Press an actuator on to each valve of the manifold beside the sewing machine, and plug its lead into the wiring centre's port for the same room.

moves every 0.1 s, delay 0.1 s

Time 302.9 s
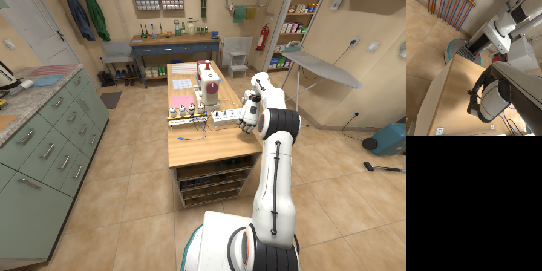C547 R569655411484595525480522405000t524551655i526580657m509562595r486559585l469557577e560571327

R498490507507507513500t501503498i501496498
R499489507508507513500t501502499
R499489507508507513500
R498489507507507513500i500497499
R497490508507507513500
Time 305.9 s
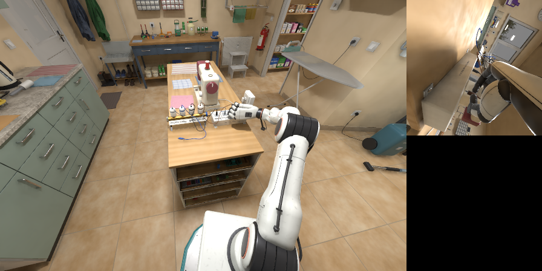C547 R554648453465525590407496465000t525551654i526578657m509562594r486559584l470557576e574576326

R499499500
hold
hold
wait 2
R499501498
R499502497
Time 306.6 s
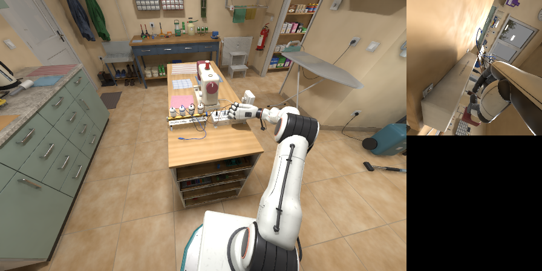C547 R554648454465525590407496465000t525551654i526578657m509562596r486559585l469557577e574576326

R499502498
hold
R499500499
hold
R499500498
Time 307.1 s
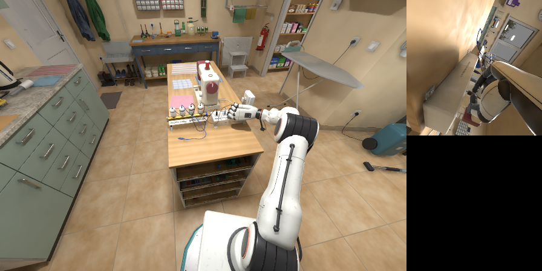C547 R553649453465525590407496465000t525551654i526578657m509562596r486559585l469557577e573576326

R499500498
R499500499
hold
R500501499
hold
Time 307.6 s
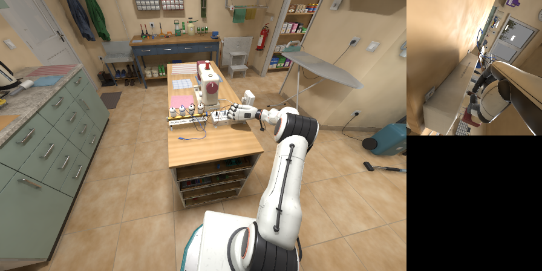C547 R553649453465525590407496465000t524551654i526578657m509562596r486559585l469557577e573576326

hold
hold
Rt501504499m500500501r500499501l501500501
Rt501507498i501494497l501500500
R501499498t502510496i502491495m500500498r500501498l500501498
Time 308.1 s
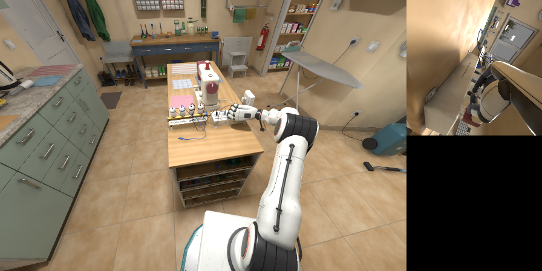C547 R553650453465525590407496465000t524551654i526578657m509562596r486559585l470557577e573576326

Ri502490495m500500496r500501496l500501497
R501500499m500500496l500501497
R500502499m500501496r499501497l500501498
R501503499t502511495i502489494l500501498
R500503499t502513494i502487492m500501498r499502498
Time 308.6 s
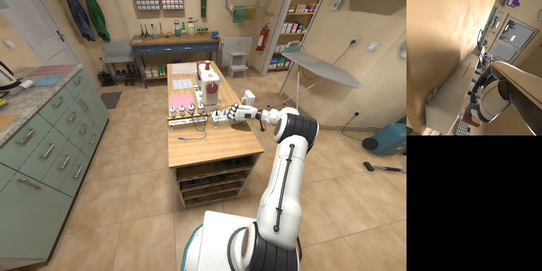C547 R553650453465525590407496465000t524552654i526578657m509563591r486559582l469558574e574576326

Rt503515493i503485491
R499503499t503517492i504484490r500501499
Rt503519491i504482489
R500504499t504520490i504480487
R500504499
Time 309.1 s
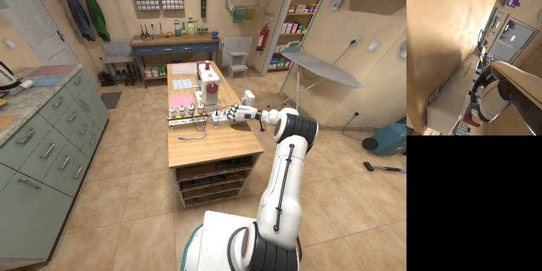C547 R553651453465525590407496465000t523553654i526579657m509564589r485561580l469559573e574577327

R500503499
hold
hold
hold
R499504499
R499506499
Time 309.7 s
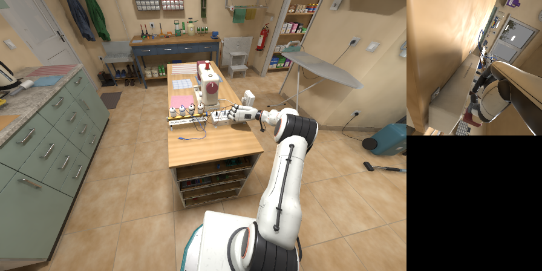C547 R554651453465525590407496465000t523553654i526579657m509564589r486561580l469559573e574577327

R498507499
hold
R499505498
R499505499
R499506499
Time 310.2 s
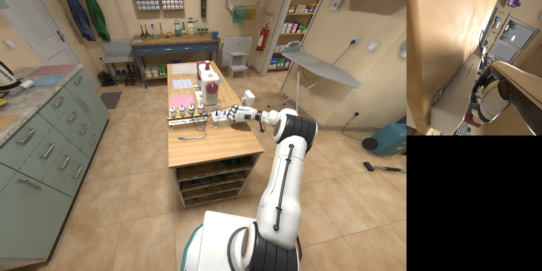C547 R554652453465525590406496465000t523553654i526578657m509564589r486561580l469559573e574578327

R499507499
R499508499
hold
hold
hold
hold
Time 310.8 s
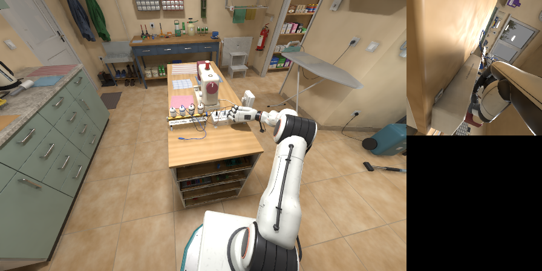C547 R554653454465524590406496465000t522553654i526578657m509564589r486561580l469559573e574578328

R499506499t505518491i504481488l500501500
R499504499
R498503499t505517491i504482489
R498501499t504516492l501500500
R498499499i503483490
R498498499
R499498499
R502500499
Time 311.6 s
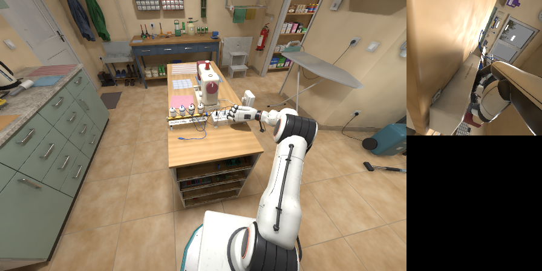C547 R553651453465525590407496465000t524553654i534578658m509564589r485561580l469560572e574577327

hold
hold
hold
hold
Rt504516492i494483488
hold
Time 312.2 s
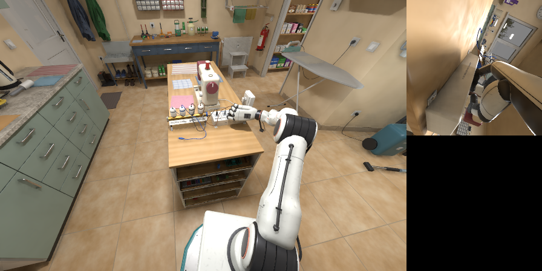C547 R553651454465525590406494465000t524553655i536577658m509564589r485561580l469560572e574577327

hold
Rt507516492i503485490
Rt506512494i502489493m500501499r500500499
Rt506510495i502491494l500500499
Rt506513494i503489493
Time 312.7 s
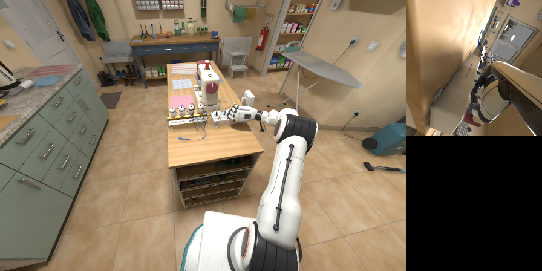C547 R554652453465525590407496465000t523552654i526578658m509564589r486561580l469560572e574577327

Rt505515493i503487492l501500500
Rt504516492i502486491
Rt503512495i501489494
R499499499t504513494i502489493
Rt504514493i502487492
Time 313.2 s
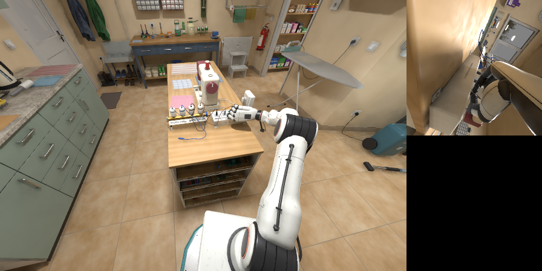C547 R554652453465525590407496465000t524552654i526578657m509565588r486561579l469560572e574577327

Rt504516492i503486491
Rt504517492i503485491
hold
hold
R499498499
R500497499
R499496499
R499495500
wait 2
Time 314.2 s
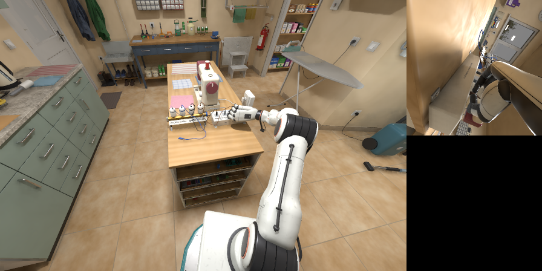C547 R553651453465525590407496465000t525552654i526578657m509565588r486561579l469560572e574577326

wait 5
R499497499t503520490i504482489
R499499499t503521489i504481488
R499500499
R499501499
R499503499
R498504499
R498505499
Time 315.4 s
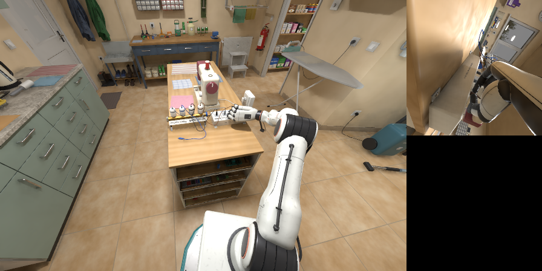C547 R553651453465525590407496465000t524552654i526578657m509565588r486561579l469560572e574577327

R499506499
R499506499
R499506499
R499507499
hold
R499507499
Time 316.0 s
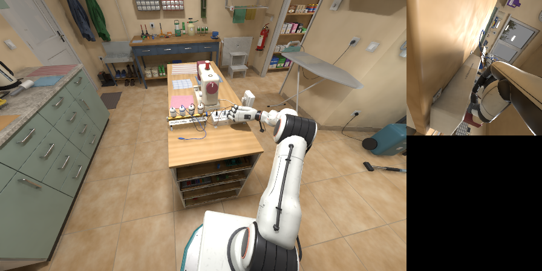C547 R553652454465524590406497465000t523552654i526578657m509565588r486561579l469560572e574578327

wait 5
R499505500
R499504499
R499503499
R498502499
R498501499
R498500499
R498499499
R499498499t503520489i504481487
R499497499
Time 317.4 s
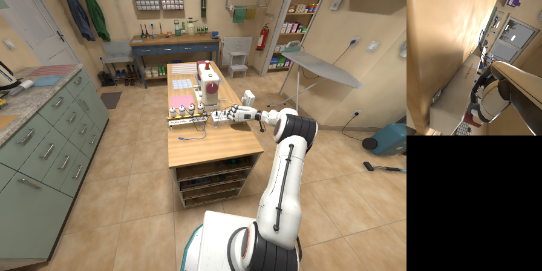C547 R553652453465525590406496465000t523552654i526578657m509565588r486561579l469560572e574577327

R500497499
R500496499
hold
hold
hold
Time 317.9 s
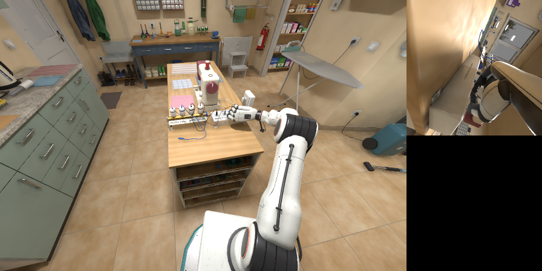C547 R553652453465525590407496465000t524552654i527578657m509565588r486561579l469560572e574577326

hold
hold
hold
hold
R500496499
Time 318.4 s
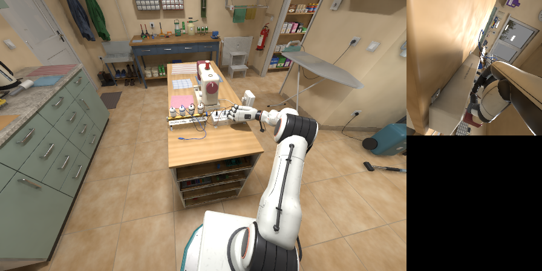C547 R553651453465525590407496465000t524552654i527578657m509565588r486561579l469560572e574577326

hold
R500495499
hold
R500496500
hold
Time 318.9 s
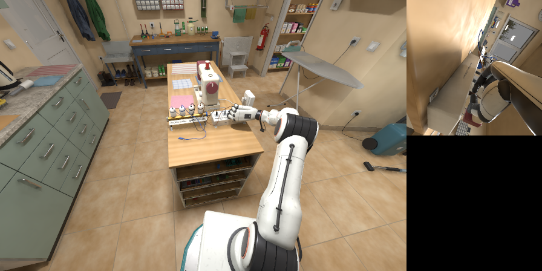C547 R553651453465525590407496465000t524552654i527578657m509565588r486561579l469560572e574577326

hold
hold
hold
hold
Rt502519490i503483490
Rt502521489i503481488
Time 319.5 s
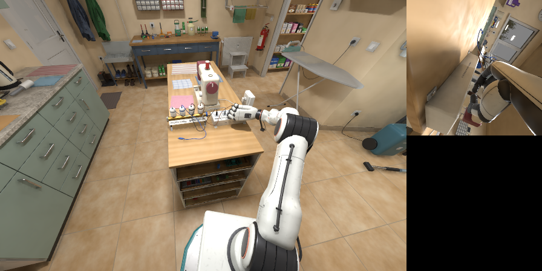C547 R553650453465525590406496465000t524552654i527578657m509565588r486561579l469560572e574576326

R500500499
hold
hold
R500499499
R500497499t502517491i502484490
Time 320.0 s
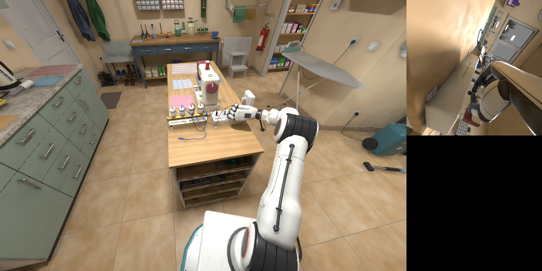C547 R553650453465525590406496465000t524553655i527578657m509565588r486561579l469560572e574576326

R500496499t501514492i501487492
R500495499t501510495i501491495m500500499r500501498l500500499
R500496499t501505497i501495497m500500498l500501499
Rm500500499r500501499
Rt500505497i500496498m500500501l501500501
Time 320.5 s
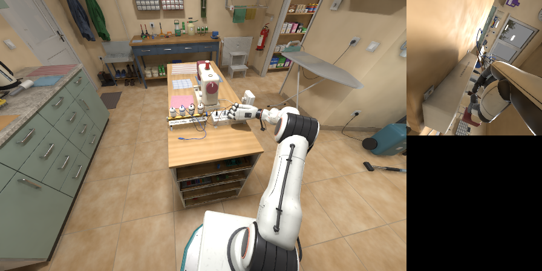C547 R553649453465525590406496465000t523552655i527578657m509565587r486562578l468560571e573576326

Rr499500501
Rl501499501
R500500498
Rt501505498m500499501
R500500498r500500501l501499501
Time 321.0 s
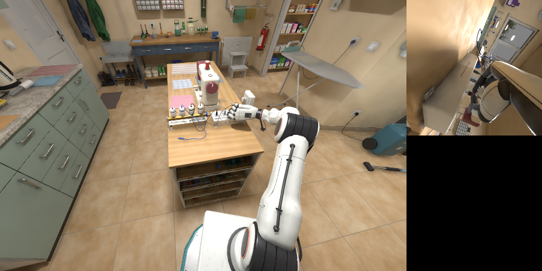C547 R553649453465525590407496465000t523552654i526578657m509565588r485562579l469560572e573576326

R499501499
hold
R500500499
hold
R500501499
Rm500500501
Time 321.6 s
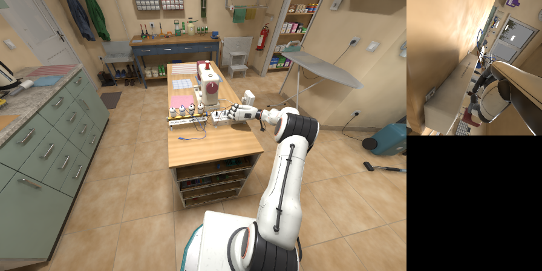C547 R553649453465525590407496465000t523552654i526578657m509563589r485561580l469559573e574576326

hold
R499500499
R499501499
hold
hold
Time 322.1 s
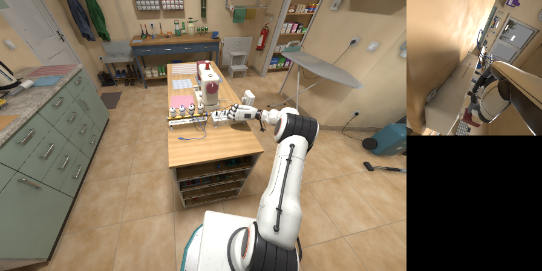C547 R553650453465525590406496465000t523552654i526578657m509563590r485561580l469559573e573576326

R500499499t501506497i501495498
Rm500500499r500500499
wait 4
Rt501508496i501493496
Rt502510495i502491495
hold
